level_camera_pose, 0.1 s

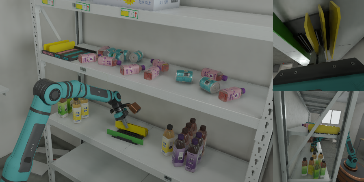R -21 977 1617, 45 86 -22, 44 0 90, 3. Base. Camera 1043, 2 40 92, 100 -5 0
R495744654545586478544500590003 B500500500

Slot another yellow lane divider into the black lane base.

R495743654545586478544500590000
